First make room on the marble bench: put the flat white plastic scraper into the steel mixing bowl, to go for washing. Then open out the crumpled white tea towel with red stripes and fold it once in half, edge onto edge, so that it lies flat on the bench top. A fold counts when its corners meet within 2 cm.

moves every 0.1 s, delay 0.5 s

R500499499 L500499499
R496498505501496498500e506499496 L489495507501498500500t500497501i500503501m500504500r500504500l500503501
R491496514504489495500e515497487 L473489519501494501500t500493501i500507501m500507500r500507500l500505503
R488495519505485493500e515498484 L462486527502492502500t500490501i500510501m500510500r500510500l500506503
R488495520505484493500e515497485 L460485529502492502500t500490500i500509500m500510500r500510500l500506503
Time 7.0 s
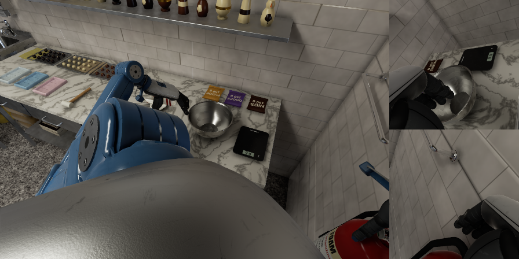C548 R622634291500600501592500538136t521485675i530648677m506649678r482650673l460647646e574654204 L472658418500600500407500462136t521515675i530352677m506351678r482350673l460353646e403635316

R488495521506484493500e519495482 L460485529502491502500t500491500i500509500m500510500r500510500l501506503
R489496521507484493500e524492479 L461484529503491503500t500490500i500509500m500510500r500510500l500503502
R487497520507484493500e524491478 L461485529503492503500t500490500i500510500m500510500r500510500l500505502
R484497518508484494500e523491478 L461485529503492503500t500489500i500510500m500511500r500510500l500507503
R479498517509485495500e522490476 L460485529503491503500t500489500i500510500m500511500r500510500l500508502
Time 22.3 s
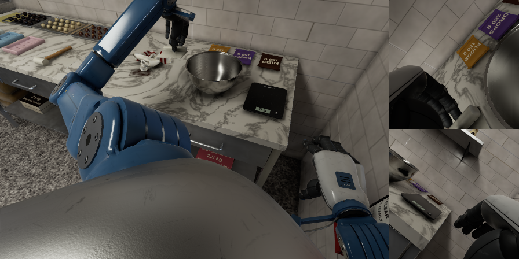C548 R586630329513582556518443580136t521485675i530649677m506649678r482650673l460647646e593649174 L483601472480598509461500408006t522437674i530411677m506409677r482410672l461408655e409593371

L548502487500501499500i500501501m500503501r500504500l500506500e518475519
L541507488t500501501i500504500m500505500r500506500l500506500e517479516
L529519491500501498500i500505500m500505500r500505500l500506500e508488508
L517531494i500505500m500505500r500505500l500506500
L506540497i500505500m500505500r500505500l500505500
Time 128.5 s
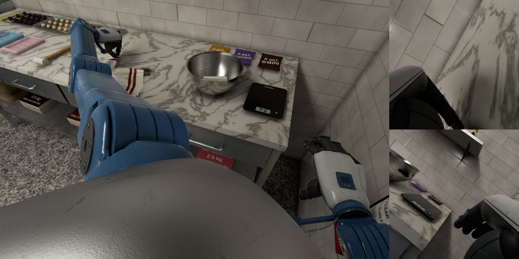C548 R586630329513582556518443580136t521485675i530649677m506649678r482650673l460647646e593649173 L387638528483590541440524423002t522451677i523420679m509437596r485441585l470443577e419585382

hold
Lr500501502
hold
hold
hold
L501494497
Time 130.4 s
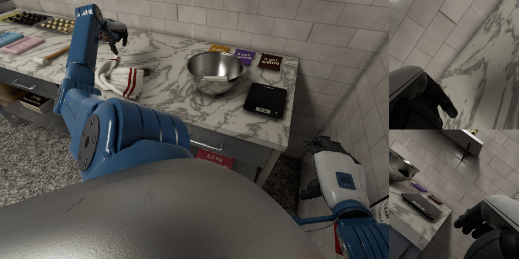C548 R586630329513582556518443580136t521485675i530649677m506649678r482650673l460647646e594649173 L401623516481594527463519409033t522471676i522395678m509438606r486443594l469445585e410598368

L517506476495483493500
L516507476495483494500
L516507476496483494500e504509497
L515506477496484494500
L513506479496486494500
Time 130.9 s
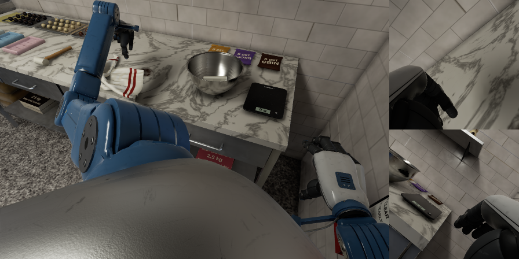C548 R586630329513582556518443580136t521485675i530649677m506649678r482650673l460647646e593649173 L415622503486598512495511401033t522471676i522395678m509438606r486443594l469445585e409606363

L510504484496489496500
L507503489497493498500
L503501494498497499500
hold
hold
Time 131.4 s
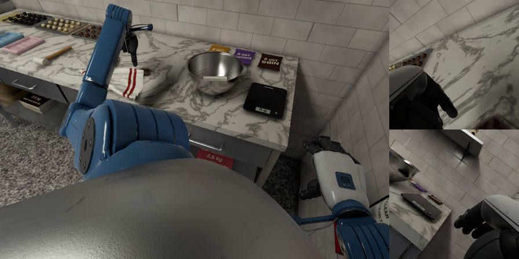C548 R586630329513582556518443580136t521485675i530649677m506649678r482650673l460647646e593649174 L424626490496600504527505404033t522471676i522395678m509438606r486443594l469445585e411613359

hold
hold
hold
L499499500
hold
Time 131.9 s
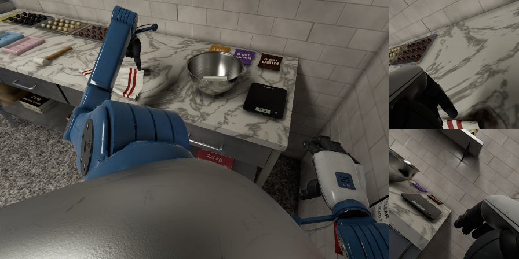C548 R586630329513582556518443580136t521485675i530649677m506649678r482650673l460647646e593649174 L428628485500600500539501408033t522471676i522395678m509438606r486443594l469445585e413616359

hold
L499500498500501499500
L498507495500508499500
L498514492500514500500
L497518490500517500500
L497518490501517499500
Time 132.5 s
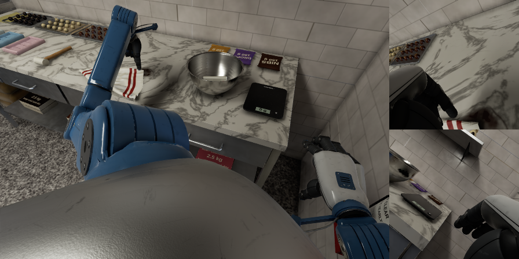C548 R586630329513582556518443580136t521485675i530649677m506649678r482650673l460647646e593649174 L428628485500600500538500408033t522471676i522395678m509438606r486443594l469445585e413616359

L497517492501513499500
L498514494500509499500e495503491
L499509497500505499500
L500505498
hold
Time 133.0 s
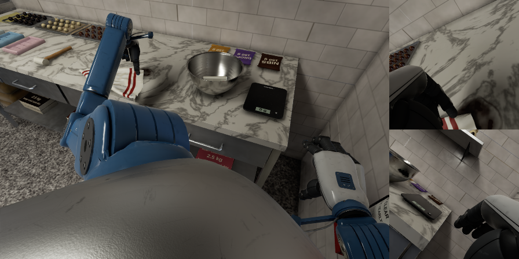C548 R586630329513582556518443580136t521485675i530649677m506649678r482650673l460647646e593649174 L427635482499600499518499402033t522471676i522395678m509438606r486443594l469445585e411618354

hold
L499502498
Li500501500
L501502498i499501500
L512502499499502499500
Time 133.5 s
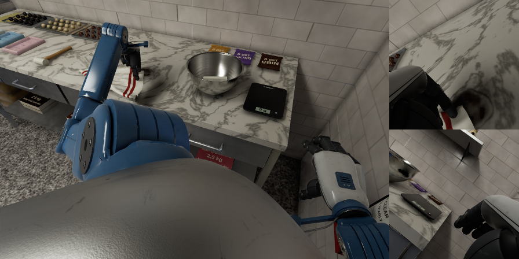C548 R586630329513582556518443580136t521485675i530649677m506649678r482650673l460647646e593649174 L427640481500600500506500400033t522471676i522396678m509438606r486443594l469445585e409620350

L525501500499504497500
L531501500499504496500
L532501500499504496500
L532501500499504496500
L532501500499505495500
L531501500499505495500i501500500
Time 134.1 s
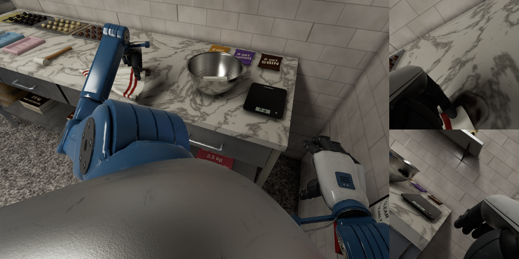C548 R586630330513582556518443580136t521485675i530649677m506649678r482650673l460647646e593649174 L431640482501600501504501400033t522471676i521396678m509438605r486443594l469445585e409621350

L531501500499505495500
L532501500499505495500
L532501500498505496500e508499509
L531501499498506496500
L531501499498507495500i500499500
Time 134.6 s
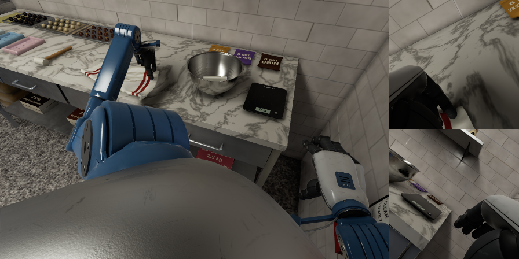C548 R586630329513582556518443580136t521485675i530649677m506649678r482650673l460647646e593649174 L448640482508600500496500400033t522471676i521396678m509438605r486443594l469445585e414623353

L532501499499507495500
L532501499499506495500
L531501499498506495500
L531501499498507495500i500498501
L530501499499506495500
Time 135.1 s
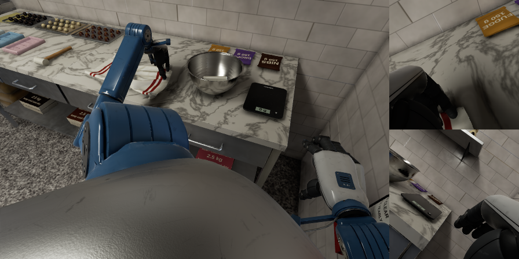C548 R586630329513582556518443580136t521485675i530649677m506649678r482650673l460647646e593649174 L465640483515599497486500401033t522471676i522397678m509438605r486443594l469445585e418623357

L527501498499505496500
L520501498499504497500i499499500
L513501499499503498500
L506501499
L502501498499501499500
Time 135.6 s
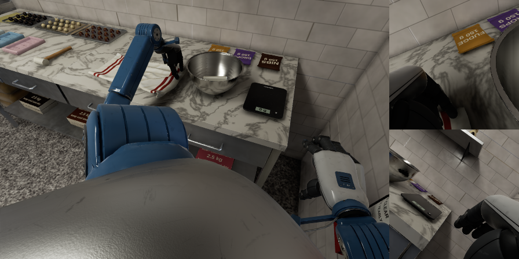C548 R586630329513582556518443580136t521485675i530649677m506649678r482650673l460647646e593649174 L483640483523597494474500404033t522471676i522396678m509438606r486443594l469445585e424623362

hold
hold
hold
L492486499499498500500
L482473499499495501500
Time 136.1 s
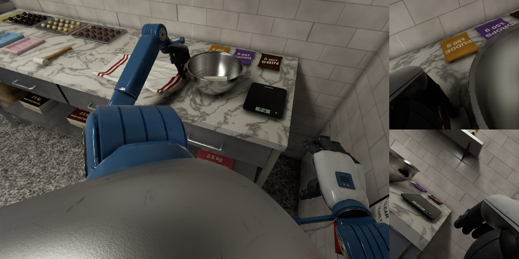C548 R585630329513582556518443580136t521485675i530649677m506649678r482650673l460647646e593649174 L491640483526596492468500405033t522471676i521396678m509438606r486443594l469445585e427624364

L470470499499491502500i500501500
L460479499498488503500
L454486501498485504500e486492497
L450490502498483505500
L449490502499482505500
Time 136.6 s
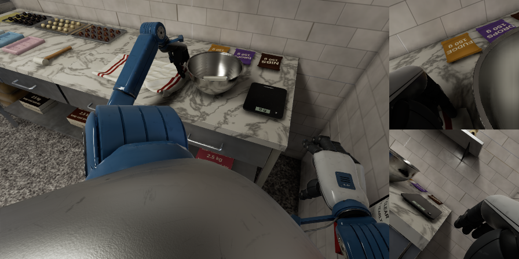C548 R585630329513582556518443580136t521485675i530649677m506649678r482650673l460647646e593649174 L488636483526596492470500405034t522471676i521395678m509438606r486443594l469445585e427623364

L449490501499482505500
L449491501498482505500
L448491501498482505500
L448493502498482506500e490489500
L448496502498482506500e490488501
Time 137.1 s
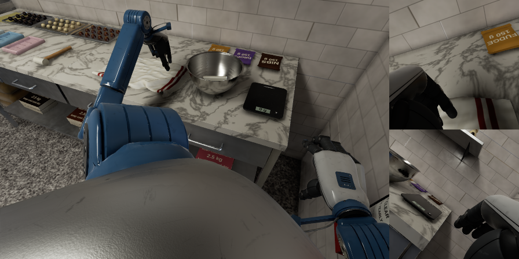C548 R586630329513582556518443580136t521485675i530649677m506649678r482650673l460647646e593649174 L465628484523597496496497400033t522471676i521396678m509438606r486443594l469445585e421620362

L448499502499482506500e492490501
L448501503499482506500e493492501
L448503503499482506500e494491503
L447503502499481505500e495490504
L447503502499481505500
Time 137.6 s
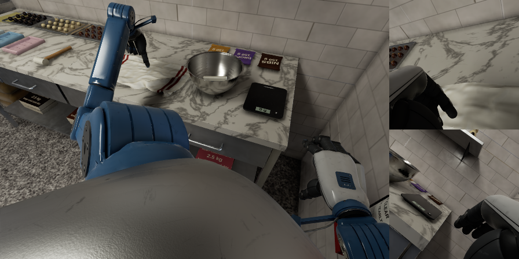C548 R586630329513582556518443580136t521485675i530649677m506649678r482650673l460647646e593649174 L437625486516599499530494405033t522471676i521396678m509438606r486443594l469445585e416617361

L447504502499482506500
L449505502499482506500
L452506503499483506500
L462512502499487505500e498490506
L473519500500490504500e499496502
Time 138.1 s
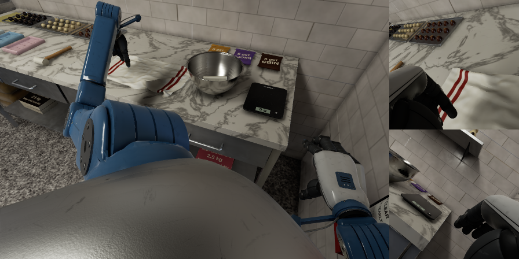C548 R586630329513582556518443580136t521485675i530649677m506649678r482650673l460647646e593649174 L409627488509600501560495421033t522471676i521396678m509438606r486443594l469445585e412613361

L485522499e501503499
L495520499501498502500
L499514499
L500507498
L500502498500500501500
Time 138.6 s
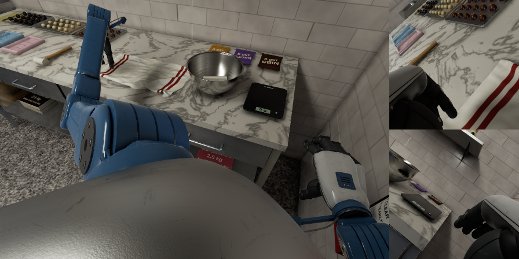C548 R586630329513582556518443580136t521485675i530649677m506649678r482650673l460647646e593649173 L385633490503600499580497441033t522471676i521396678m509438606r486443594l469445585e411607364

L499501498
hold
hold
L502501506
L505501514
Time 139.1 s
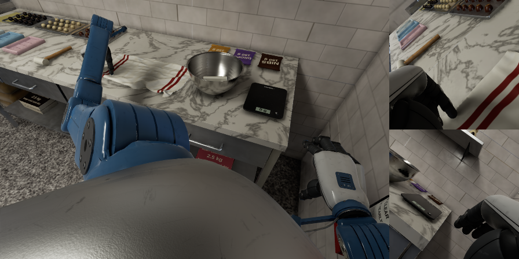C548 R586630329513582556518443580136t521485675i530649677m506649678r482650673l460647646e593649173 L382640490500600500582500443033t522471676i521396678m509438606r486443594l469445585e412609363

L507501518
L506501517i501500500
L505501515
L504501511
L502501505
hold
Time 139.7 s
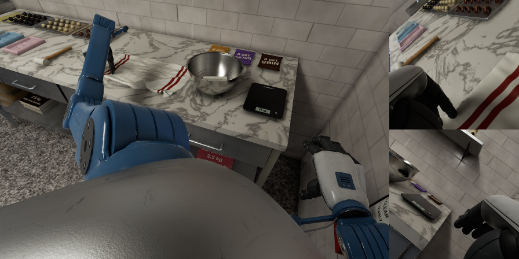C548 R586630329513582556518443580136t521485675i530649677m506649678r482650673l460647646e593649174 L383640494500600500582500443033t522471676i521396678m509438606r486443594l469445585e413607366

hold
Li500499500
hold
L496501491500499499500i499498501
L490501476500497499500
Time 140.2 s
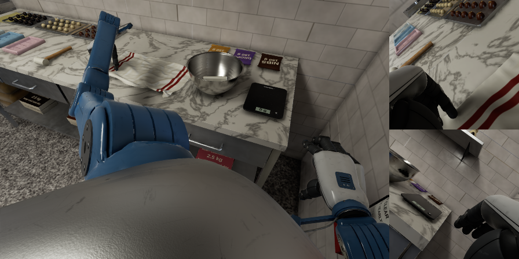C548 R586630329513582556518443580136t521485675i530649677m506649678r482650673l460647646e593649174 L386640501499600500582500443033t522471676i522397678m509438606r486443594l469445585e417602372

L484501465500495499500
L482501461499494499500e485516476
L483501462499495499500
L483501463498495499500i500501500
L484501463498495499500
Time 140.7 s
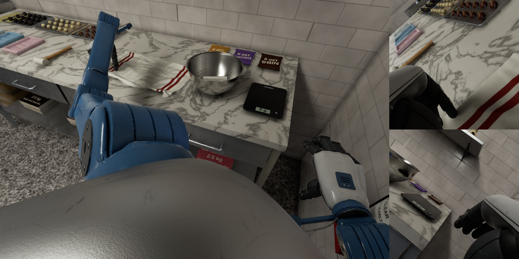C548 R586630329513582556518443580136t521485675i530649677m506649678r482650673l460647646e593649173 L385640499500600500583500444033t522471676i522395678m509438606r486443594l469445585e416603371

R500499499 L483501463498495499500
L483500462498495499500i500501499
L483500462498494499500t499500500
L485500466499495500500i499501499e492507480
L488500474499497500500e493504485
